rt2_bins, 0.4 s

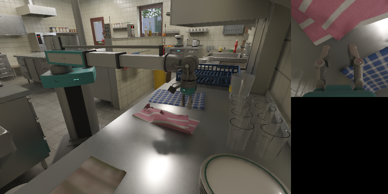R 684 668 67, 0 0 -100, -96 -29 0, 28. Camera 1215 336 376, -89 23 -40, 26 97 -3

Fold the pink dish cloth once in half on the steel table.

0 128 128 105 128 128 128 154
